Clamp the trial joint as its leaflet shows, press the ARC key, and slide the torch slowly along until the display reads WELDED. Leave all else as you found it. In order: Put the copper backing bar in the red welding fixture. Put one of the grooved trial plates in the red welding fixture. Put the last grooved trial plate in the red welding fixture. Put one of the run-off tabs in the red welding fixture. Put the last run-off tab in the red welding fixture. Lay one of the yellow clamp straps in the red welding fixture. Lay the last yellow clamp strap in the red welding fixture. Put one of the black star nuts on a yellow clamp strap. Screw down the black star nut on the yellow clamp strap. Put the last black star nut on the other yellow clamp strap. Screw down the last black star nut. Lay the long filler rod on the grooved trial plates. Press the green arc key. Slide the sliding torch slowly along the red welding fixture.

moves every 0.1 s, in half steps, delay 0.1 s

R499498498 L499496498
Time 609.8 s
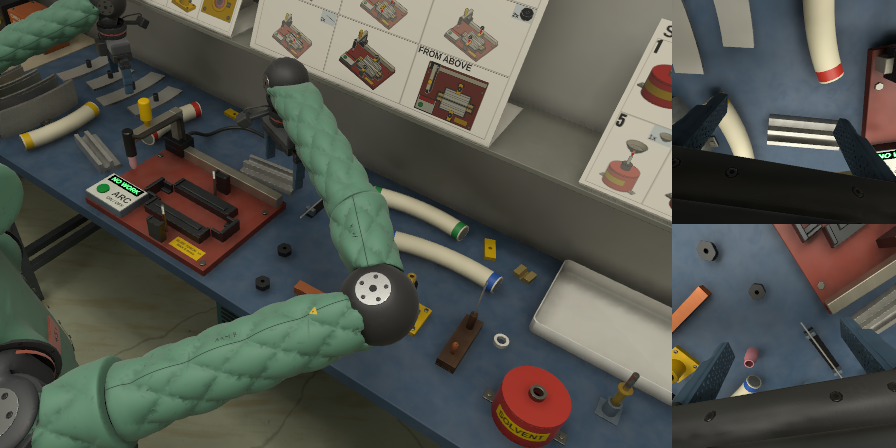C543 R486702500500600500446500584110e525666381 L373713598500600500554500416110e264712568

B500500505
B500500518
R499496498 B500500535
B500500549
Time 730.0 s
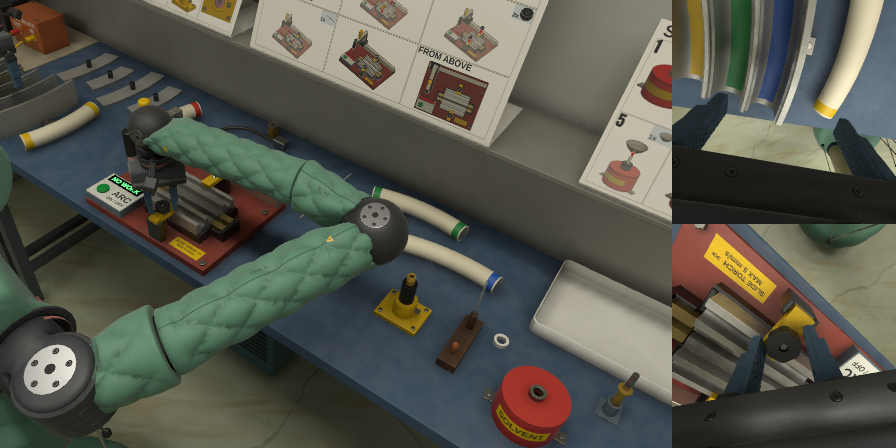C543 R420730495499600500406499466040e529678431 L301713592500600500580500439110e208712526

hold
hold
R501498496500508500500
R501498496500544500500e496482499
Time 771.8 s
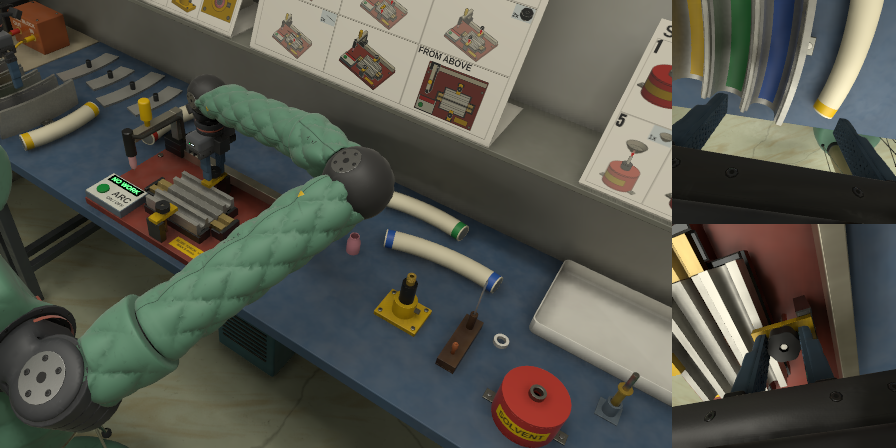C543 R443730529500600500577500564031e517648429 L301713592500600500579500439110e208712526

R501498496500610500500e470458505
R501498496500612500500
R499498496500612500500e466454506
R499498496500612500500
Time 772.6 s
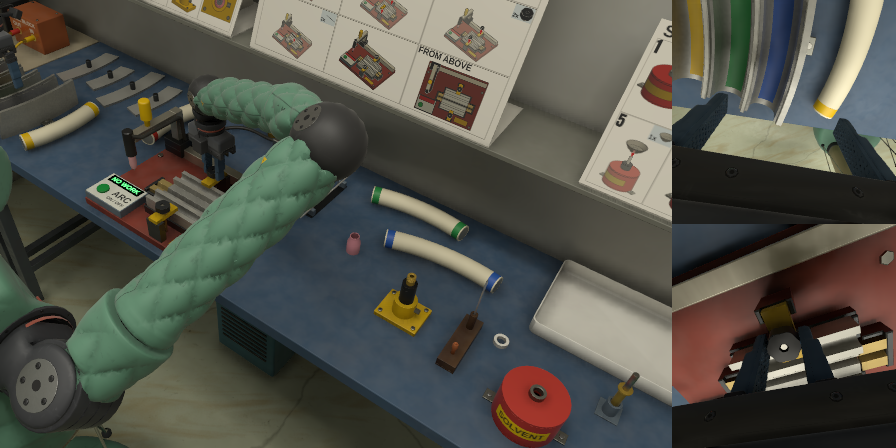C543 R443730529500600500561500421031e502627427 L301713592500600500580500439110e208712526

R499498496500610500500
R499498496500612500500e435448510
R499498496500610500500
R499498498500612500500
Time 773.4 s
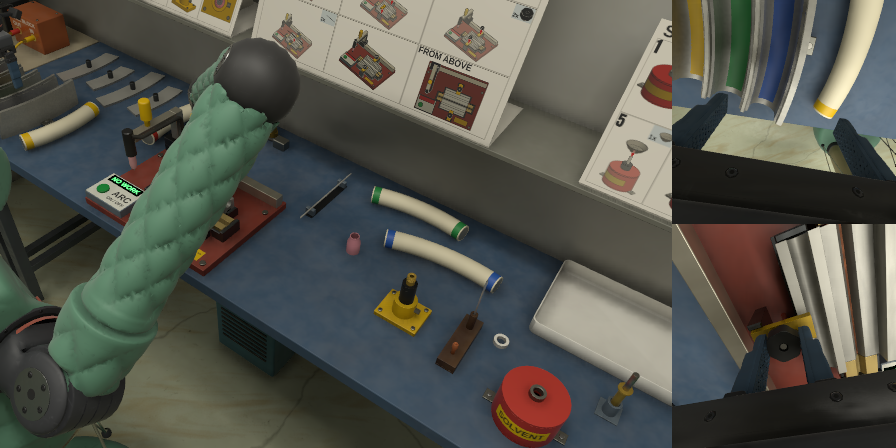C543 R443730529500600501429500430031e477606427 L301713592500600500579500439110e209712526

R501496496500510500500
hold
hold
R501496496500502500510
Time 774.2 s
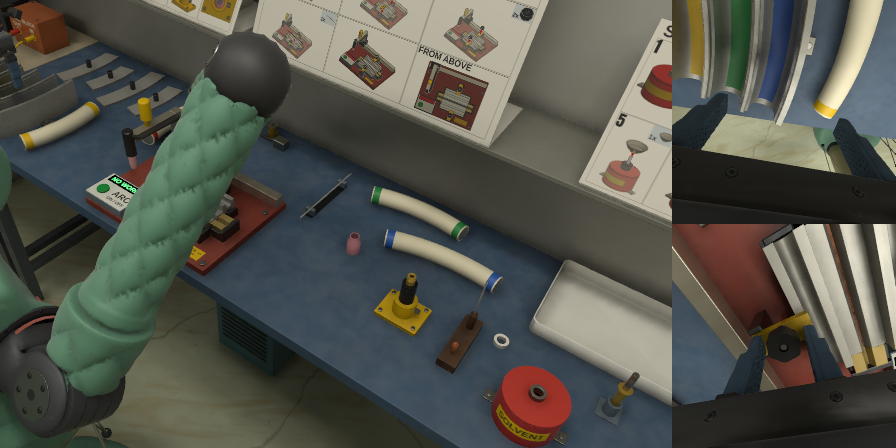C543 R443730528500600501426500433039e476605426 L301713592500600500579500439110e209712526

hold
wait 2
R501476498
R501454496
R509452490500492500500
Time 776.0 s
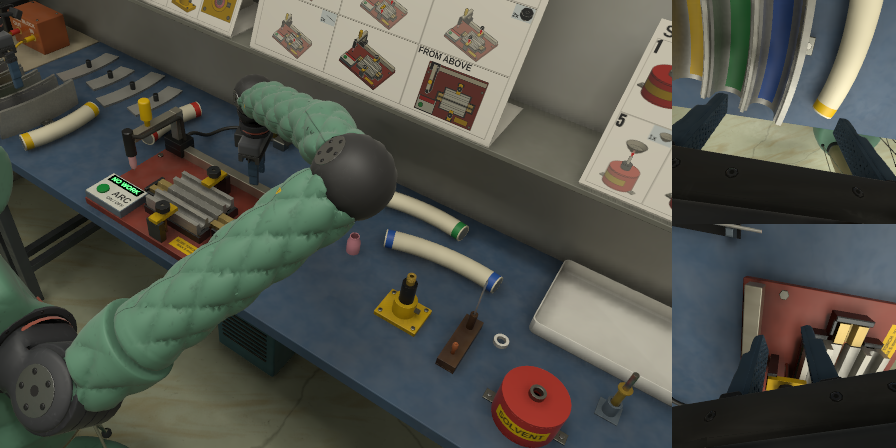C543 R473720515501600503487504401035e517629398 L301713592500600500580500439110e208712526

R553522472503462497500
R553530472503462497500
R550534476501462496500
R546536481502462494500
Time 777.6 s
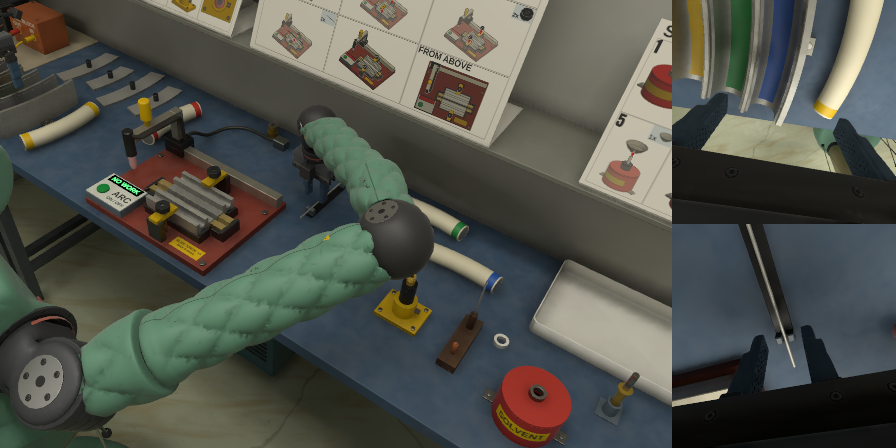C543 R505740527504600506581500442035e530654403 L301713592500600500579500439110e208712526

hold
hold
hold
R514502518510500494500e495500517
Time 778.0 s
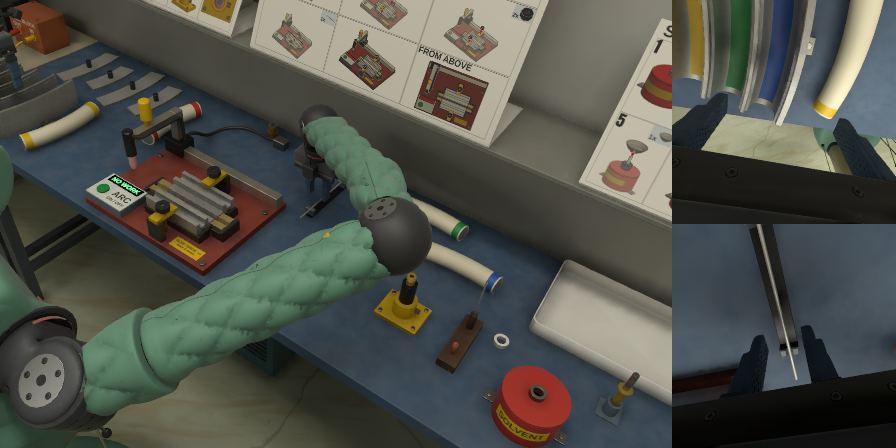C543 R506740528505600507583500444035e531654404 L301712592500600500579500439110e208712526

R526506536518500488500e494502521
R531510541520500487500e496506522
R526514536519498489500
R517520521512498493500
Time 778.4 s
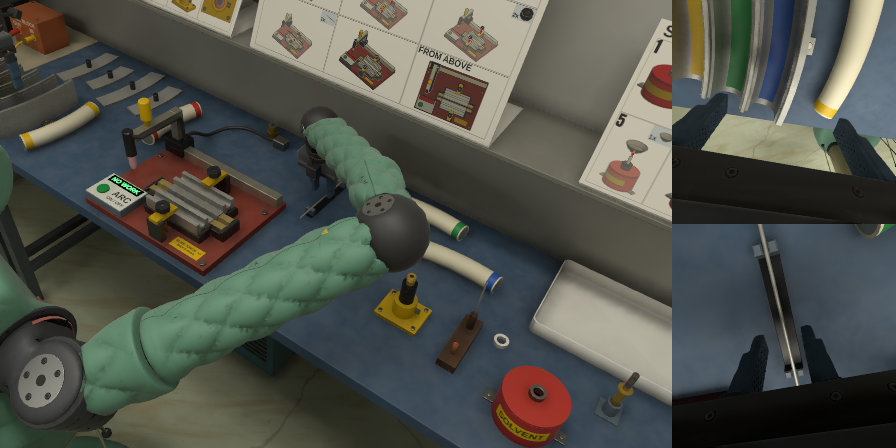C543 R511742536512598518583500444035e530654406 L301713592500600500580500439110e208712526

R507524506
R502516499
hold
hold
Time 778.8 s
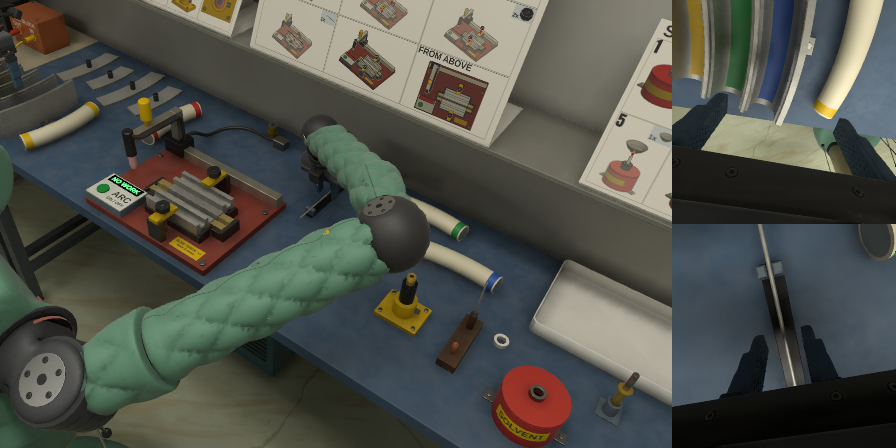C543 R513747538514597521583500444035e531656407 L301713592500600500579500439110e208712526

R499498496500500500465
hold
R501498498
hold
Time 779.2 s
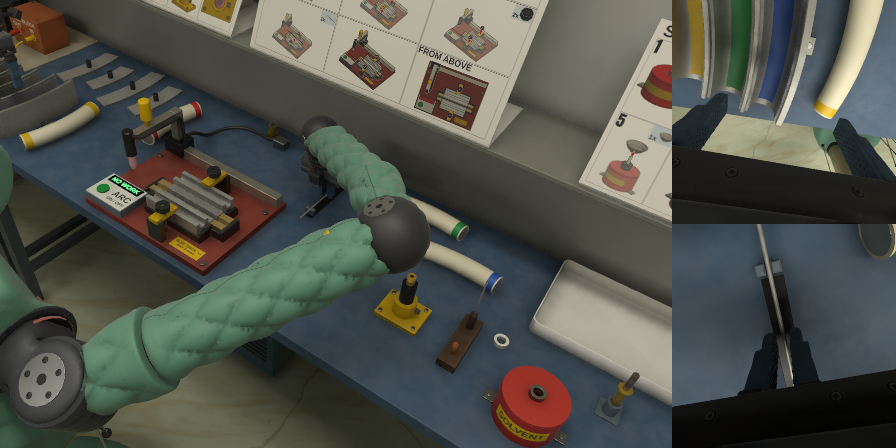C543 R512747537514597521583500445003e531656407 L301713592500600500580500439110e208712526

hold
hold
R499480498
R495462497500498500500
R480454491498488499500
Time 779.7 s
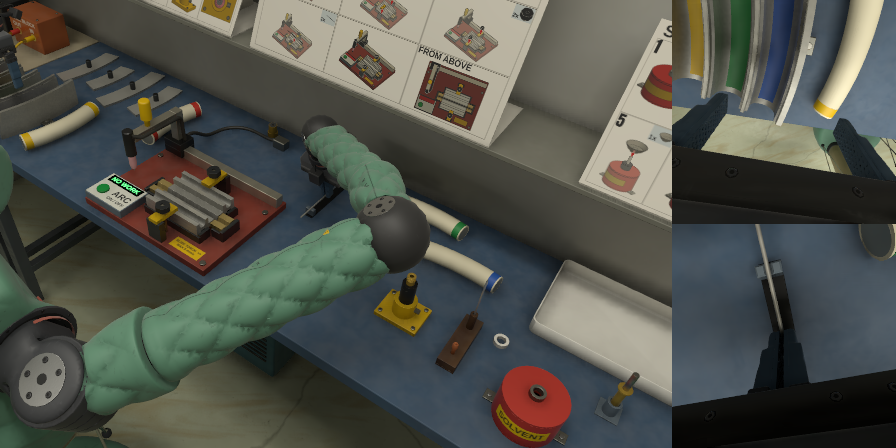C543 R512745538514597521583500445003e530655406 L301713592500600500580500439110e208712526

R459458483496478501500
R441464479496468501500e493488502
R432468476496464501500
R427464477495462503500
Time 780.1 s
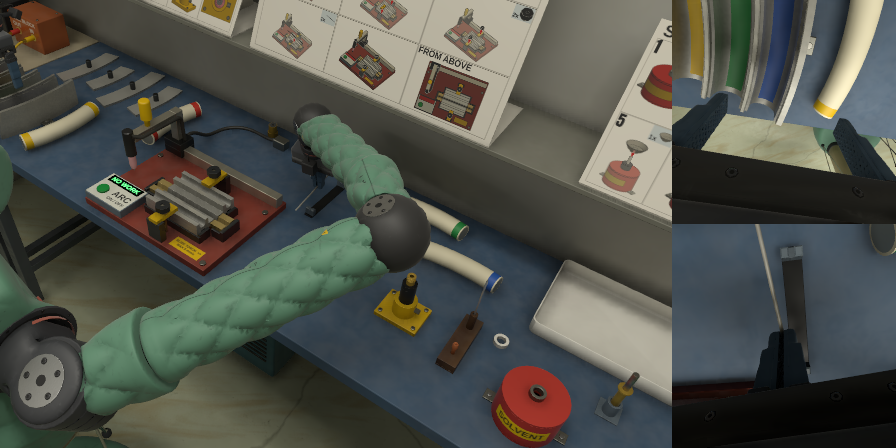C543 R501736534510597521593499463003e529652404 L301713592500600500580500439110e208712526

R429460478495460503500
R430456476495460503500
R430454474496460501500
R428450475498460501500e492488506
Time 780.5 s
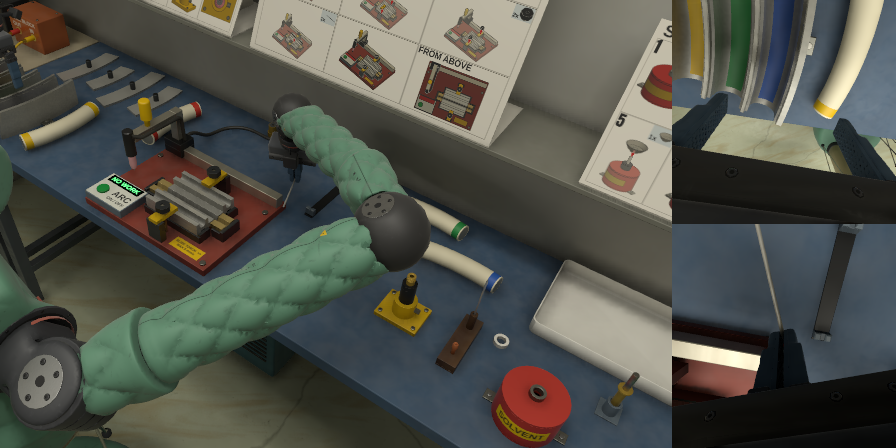C543 R486727529503598519600499492003e529650402 L301713592500600500579500439110e208712526

R430452476498460501500e492488508
R426454475499460504500e493494511
R424460474499460504500e495498511
R426472473499460502500
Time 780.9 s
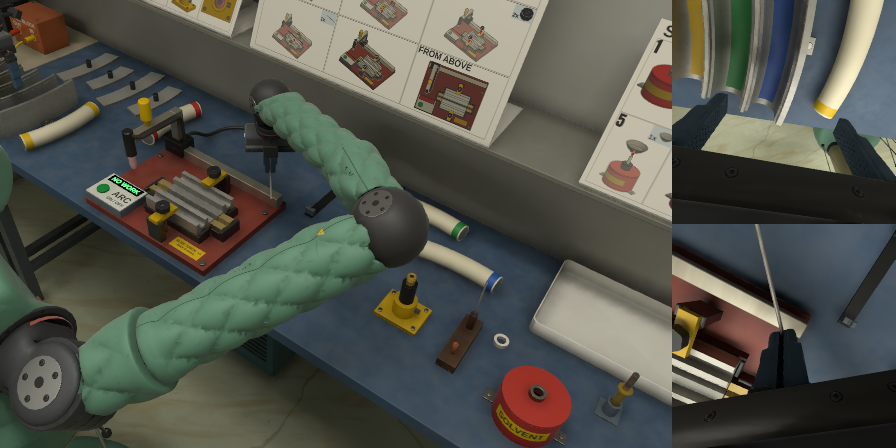C543 R473720525497598518599500517003e528647401 L301713592500600500580500439110e208712526

R422480474501460502500
R422494474501462504500
R422502474501460504500
R423512472503460503500e498514531
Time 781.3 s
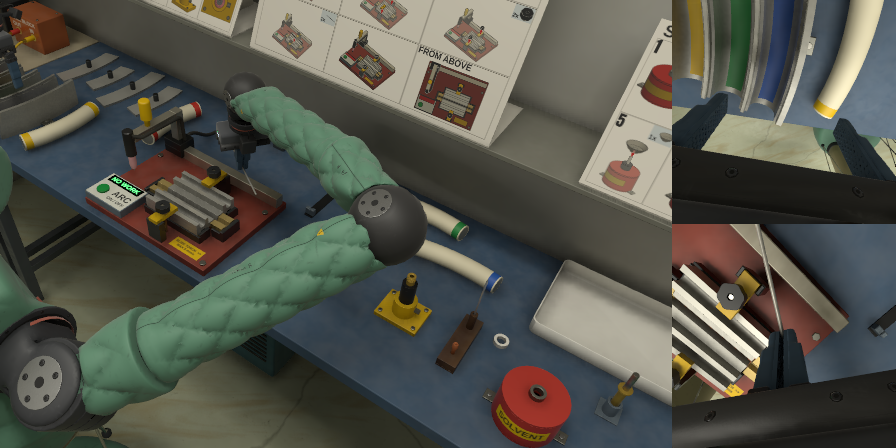C543 R456717520490598517590501544003e528649404 L301713592500600500579500439110e208712526

R425518472503460503500e498514531
R428522473503460503500e500520533
R432528476505460503500e503530538
R438536478505462503500e503532538
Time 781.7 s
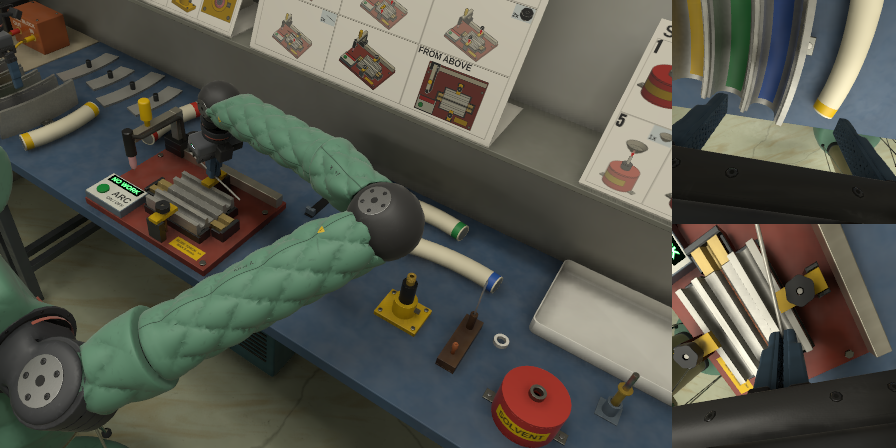C543 R441721515484598515573501568003e528652409 L301713592500600500580500439110e208712526

R443544479505466503500e502534540
R462544486503478503500e504532534
R482538491501488502500e504526526
R493524494
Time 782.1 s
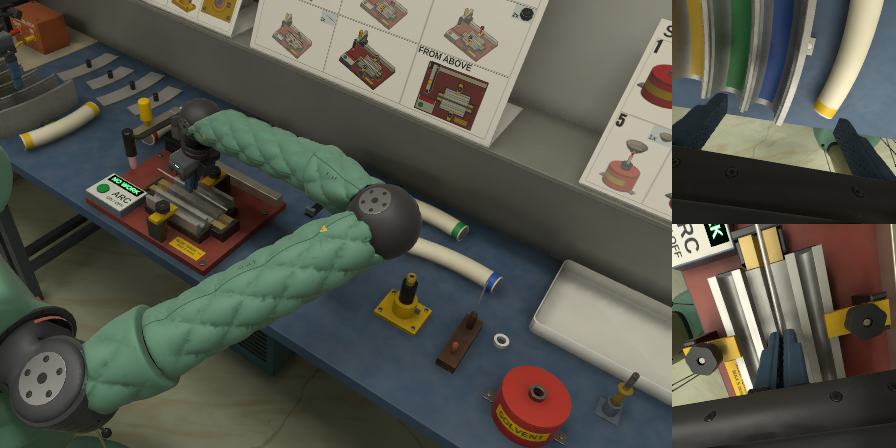C543 R431731512479597514557500582003e529657414 L301713592500600500579500439110e208712526

hold
R501498498
hold
hold
R501506498
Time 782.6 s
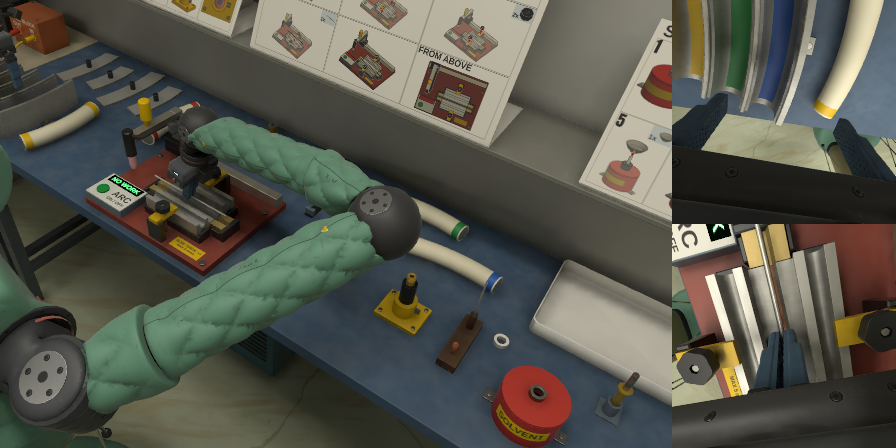C543 R430733512479597514556500583003e529658415 L301713592500600500580500439110e208712526

R501516498
R501522498
R501520496
R501512496
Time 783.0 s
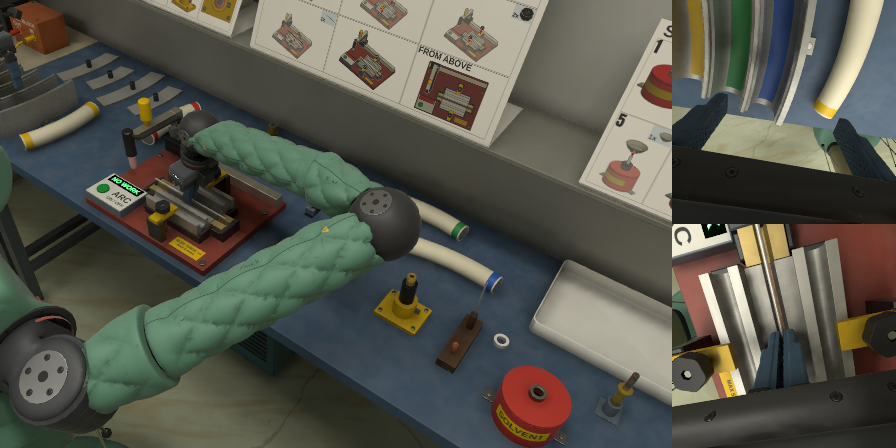C543 R430737512479597514556501583003e529660416 L301713592500600500580500439110e208712526

hold
hold
R501498498502500501511
hold
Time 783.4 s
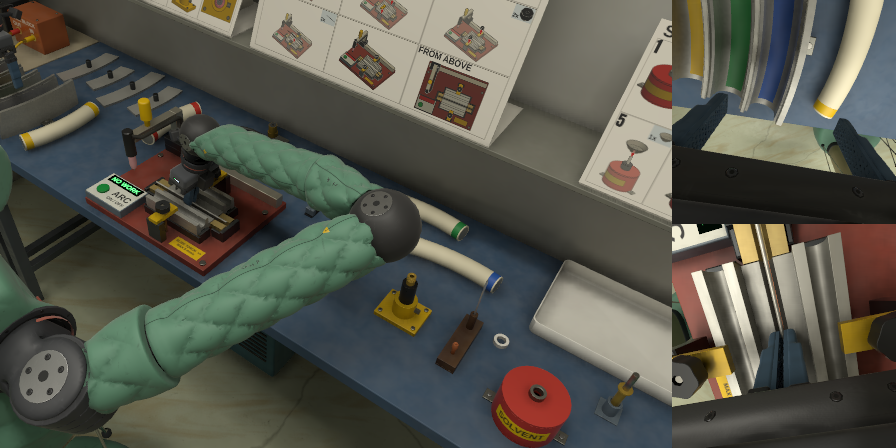C543 R430738512479597515556500583003e529660416 L301713592500600500579500439110e208712526

hold
hold
hold
hold
R501476498
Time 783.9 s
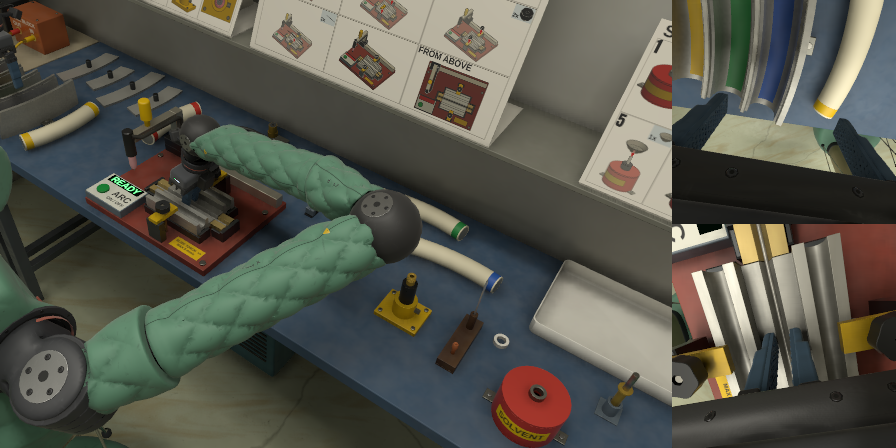C543 R430738512478597515556500583014e529660416 L301713592500600500580500439110e208712526

R499454498
R488448499499498496500e480470513
R471458501498496491486e469460531
R446470502496490483500e446450565
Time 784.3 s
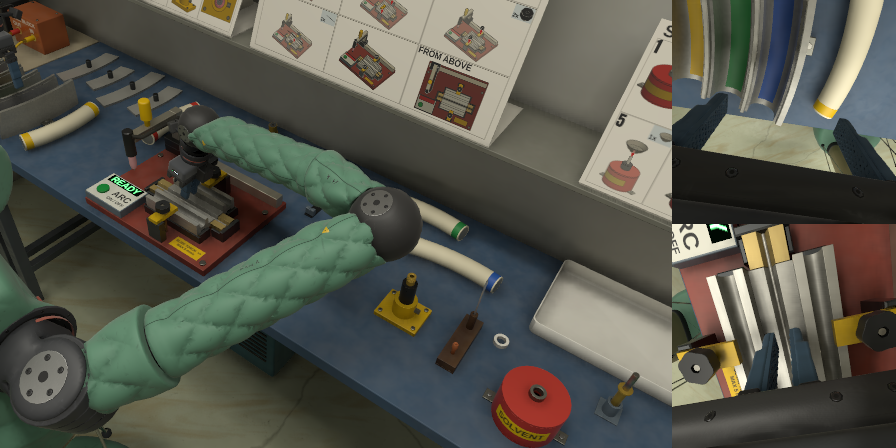C543 R429730513480597514556499583014e526654417 L301712592500600500580500439110e208712526

R422482505494486476500e425442590
R404492504491482471500e404438609
R401500501491482471500e393444611
R402506495491482471500e388452607
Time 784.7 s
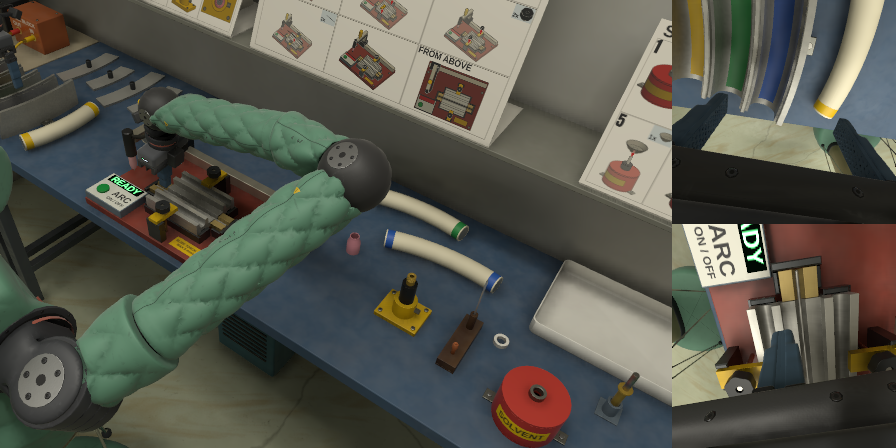C543 R412727514496600508546495589000e508641436 L301713592500600500580500439110e208712526

R403512491491482473500e382462606
R404518496489482472500e374472606
R407520507486482474500e368484604
R422514523486484476500
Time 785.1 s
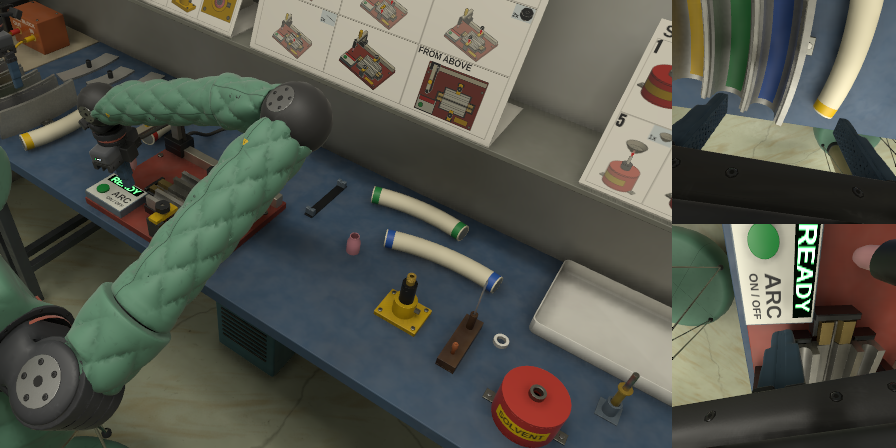C543 R389731514519598499531495595000e482633456 L301713592500600500579500439110e209712526

R440510534487486480500
R463514530491490487500
R482518520494494492500
R494512509
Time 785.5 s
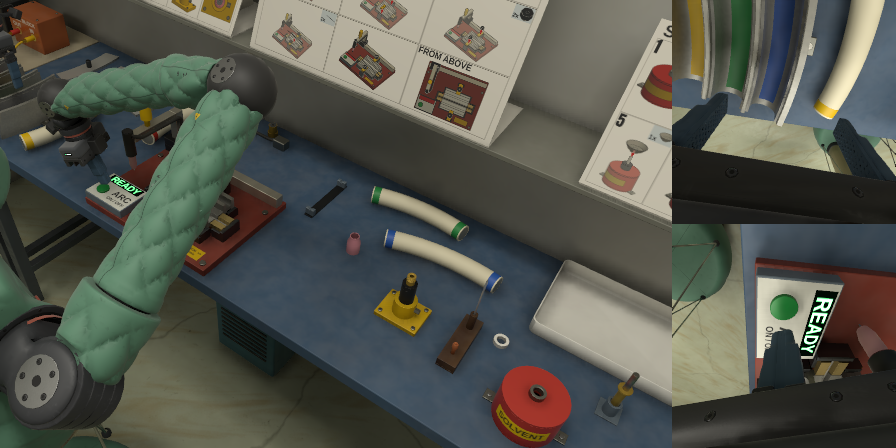C543 R380734520529595494524499597000e467635468 L301713592500600500579500439110e209712527

hold
hold
hold
R501506498
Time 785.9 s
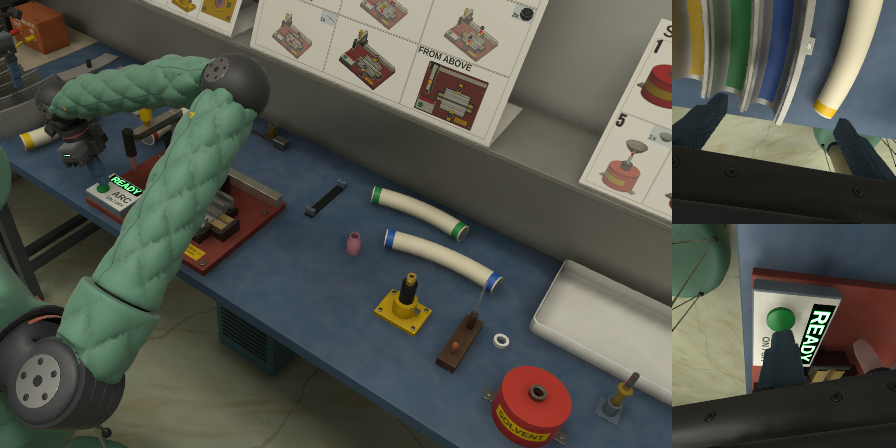C543 R380736521530595493523500597000e466635469 L301712592500600500579500439110e209712526

R501514498
R501514498
hold
R501500496
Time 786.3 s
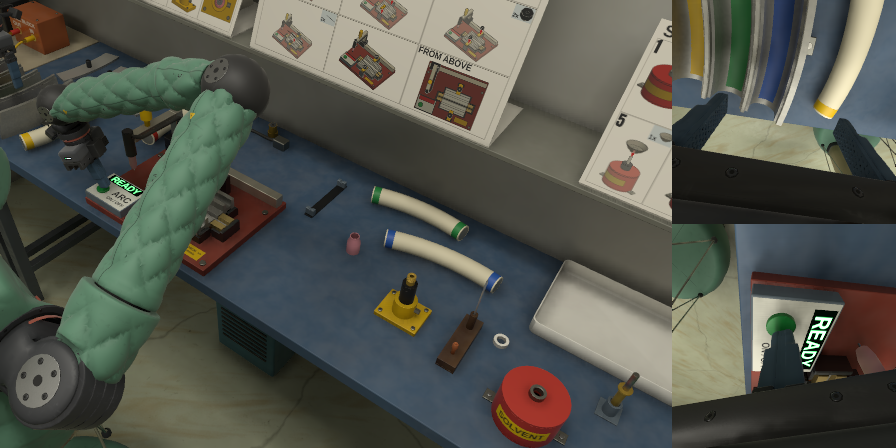C543 R380738521530595493523500597000e466636470 L301713592500600500580500439110e209712526

R499500496
hold
R501502498
hold
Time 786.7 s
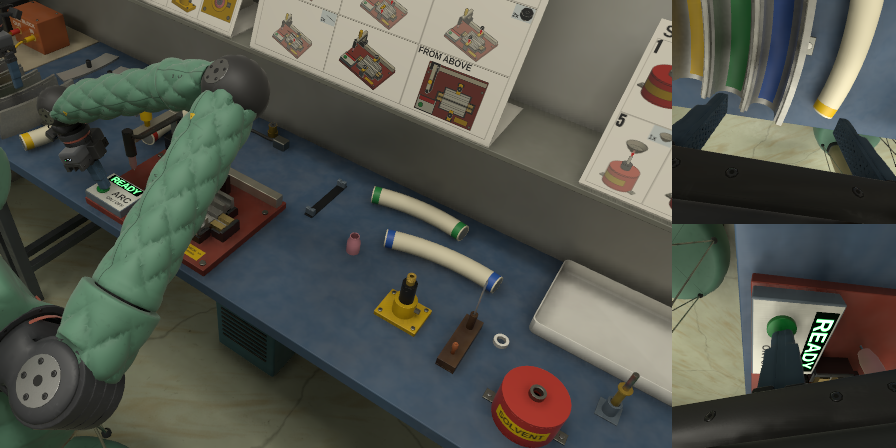C543 R380739521530595493523500597000e466637470 L301713592500600500579500439110e209712526

R501502498
hold
R501498498
R501488498
R501476498
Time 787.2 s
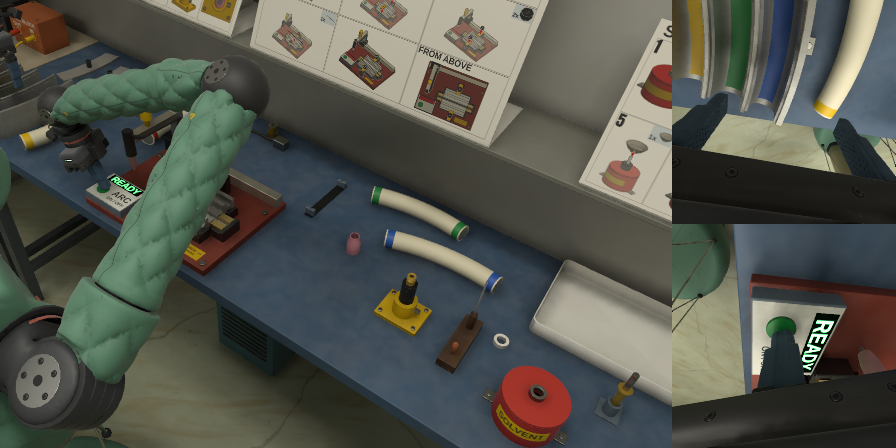C543 R380739521530595493523500597000e466637470 L301713592500600500579500439110e209712526

R501470496e495492497
R501472496e494492498
R501480496e495498503
R501492498e494506507
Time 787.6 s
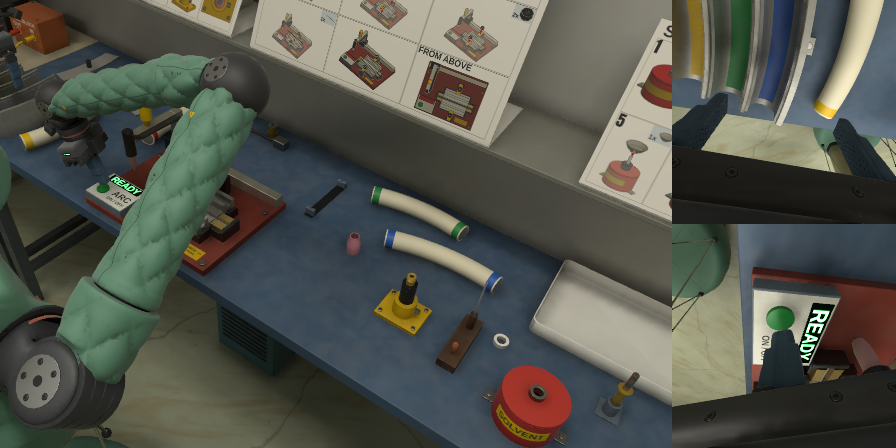C543 R380734521530595493523500597000e466634468 L301712592500600500579500439110e209711526

hold
hold
R499506496
R499516496
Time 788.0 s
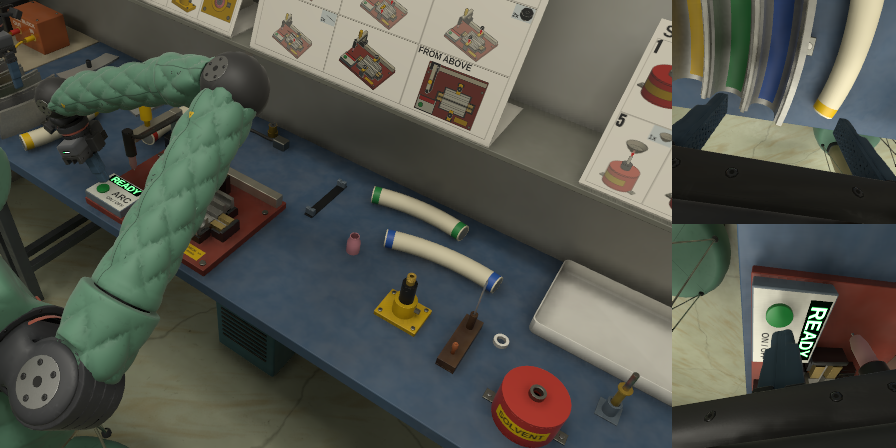C543 R380734522530595493523500597000e466634468 L301713592500600500579500439110e209712526

R501520496
R501518498
R501512498
hold
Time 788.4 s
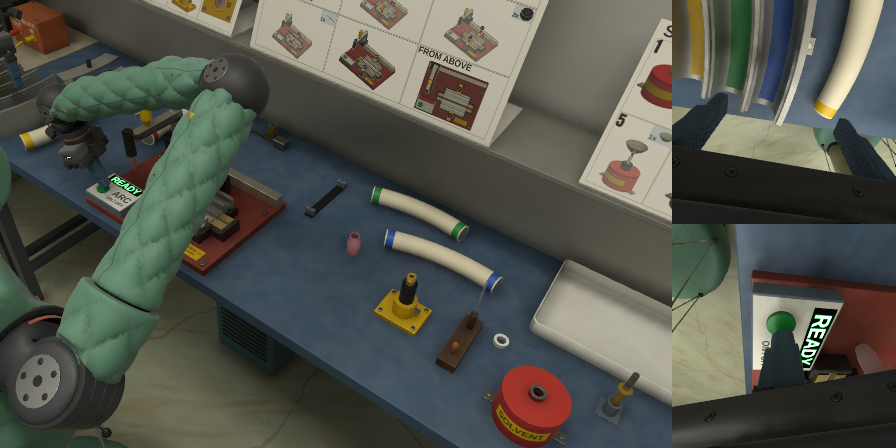C543 R380738521530595493523500597000e466636470 L301713592500600500579500439110e209712526

R501500498
R501500496
R501502496
hold
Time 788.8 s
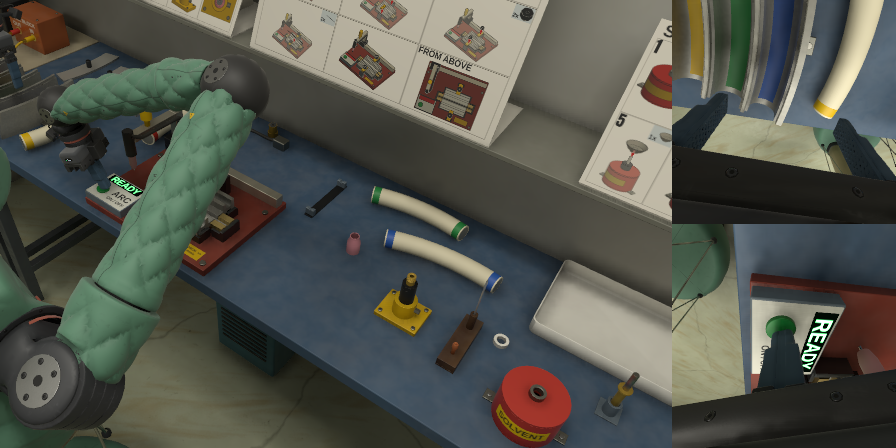C543 R380739521530595493523500597000e466637470 L301713592500600500579500439110e209712526

R499502498
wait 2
R501500498
R501488498
R501476498
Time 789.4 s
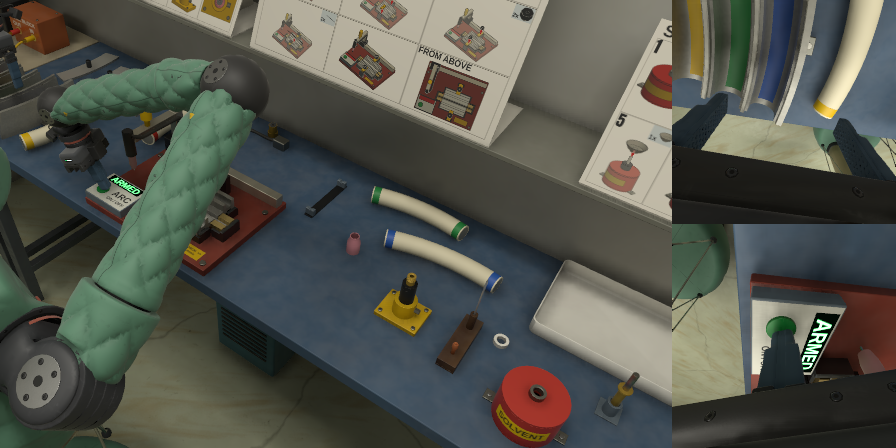C543 R380739521530595493523500597000e466636470 L301713592500600500579500439110e209712526

R501470496
R501470496
hold
R501492498
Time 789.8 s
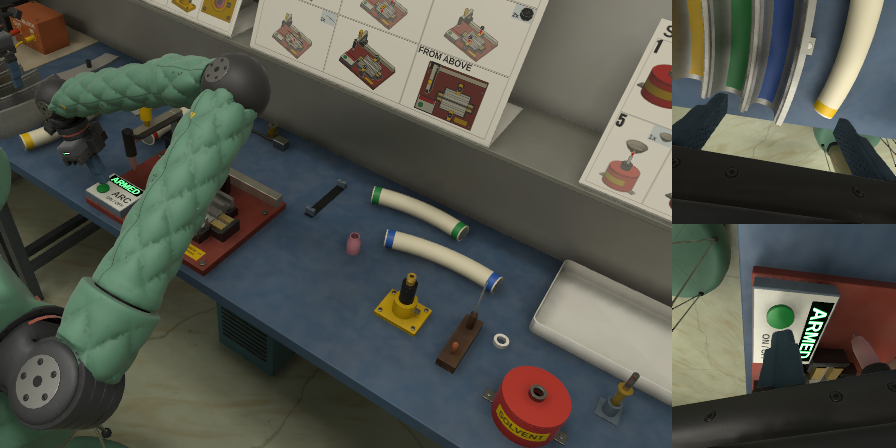C543 R380734521530595493523500597000e466635468 L301712592500600500579500439110e209712526

hold
hold
R501474498
R501448498e496482491
R502422499501500502500e499474479
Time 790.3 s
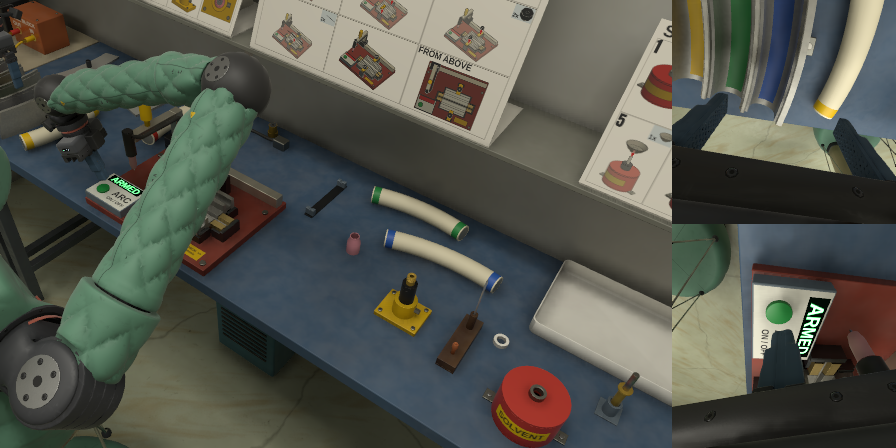C543 R380729522530595493523500597000e467632466 L301713592500600500579500439110e209712526

R504406501503502505540e507474475
R506400508504504507540e513480472
R512400518506504510540e519484476
R520402528507506514526e527494476
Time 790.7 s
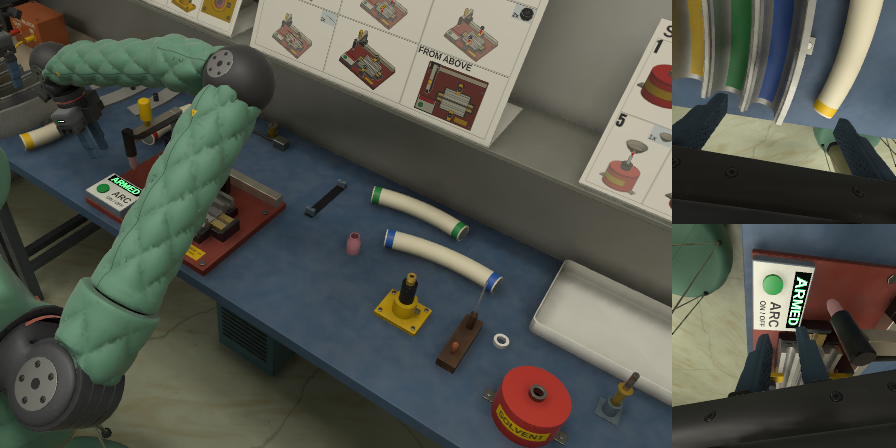C543 R381707525524597496525498597051e470626458 L301713592500600500579500439110e209712526

R529408539508506517500e532502481
R537422549506506516500e529512491
R542432560506506516500e525516498
R545450567505504514500e518526509
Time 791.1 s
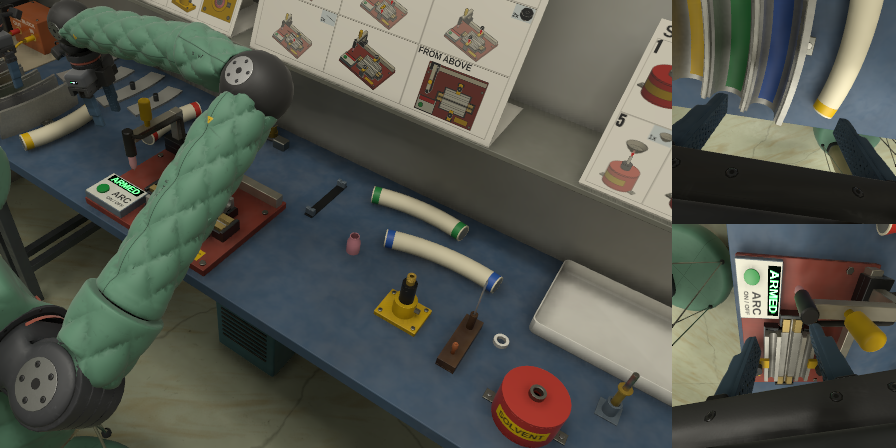C543 R388692535513599499530497595051e478626453 L301713592500600500580500439110e209712526

R545468567505504514500e516532517
R544486561503504513500
R544498553500504515500
R532510535499502510500
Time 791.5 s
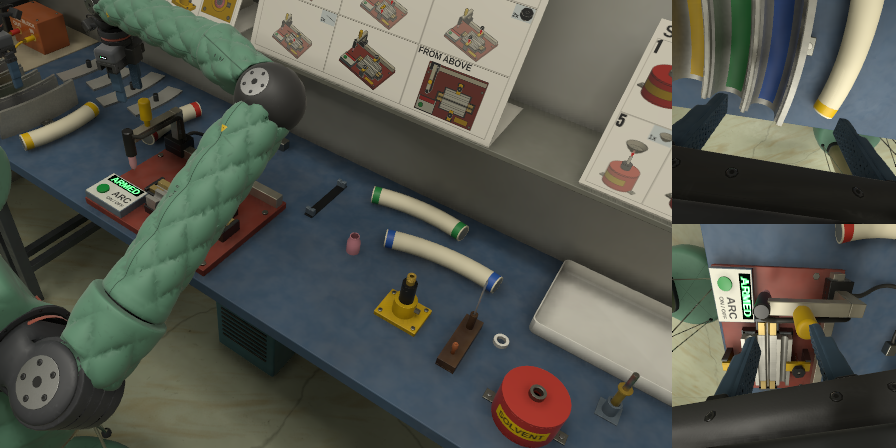C543 R397689548503600500533499594051e483633455 L301713592500600500579500439110e209712526

R521516522500502506500
R508512508501500502500
hold
hold
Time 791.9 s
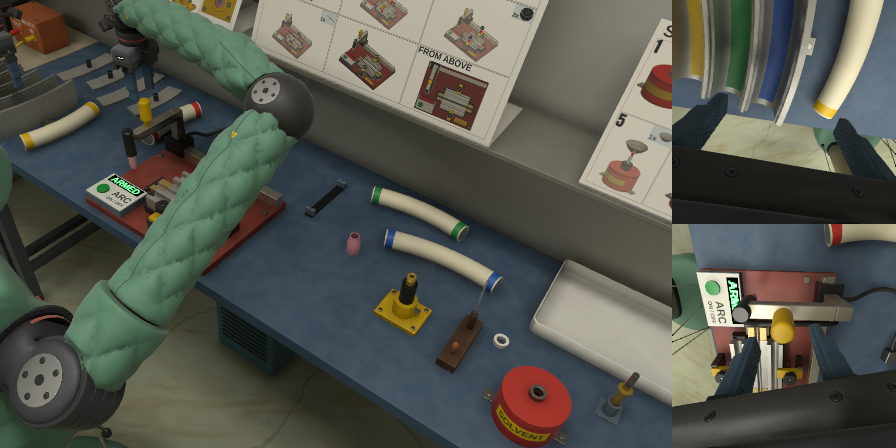C543 R400692551500600500533500594051e485636457 L301713592500600500579500439110e209712526

hold
hold
hold
R501512496
R499528496
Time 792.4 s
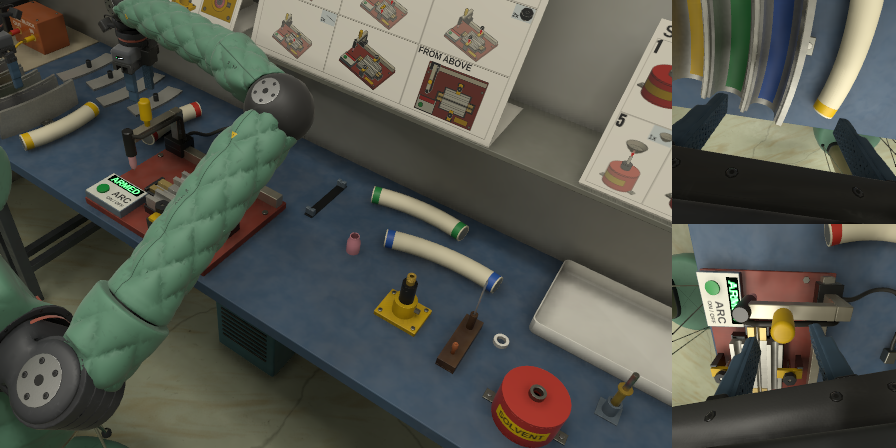C543 R400692551500600500533500594051e485637457 L301713592500600500579500439110e209712526

R499538496
R501536496e497518518
R501536496e498518516
R501530496e498520516
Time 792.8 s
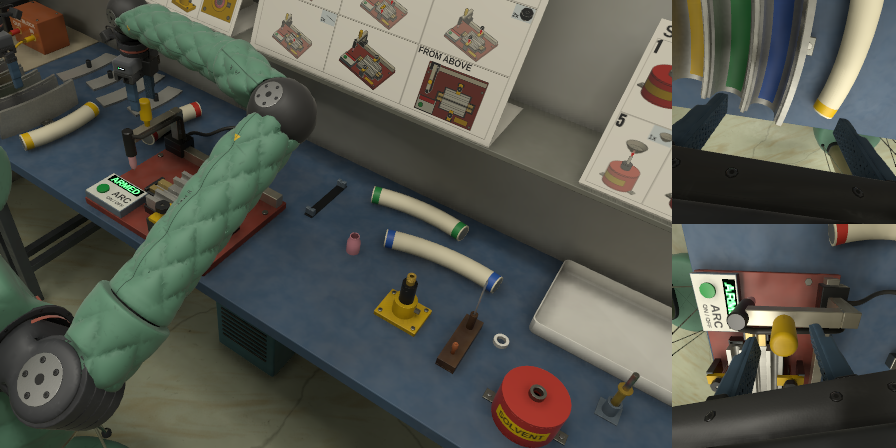C543 R400700551500600500533500594051e487639458 L301713592500600500579500439110e209712526

R501518496e496516515
R501504498
hold
R501496496500500500494
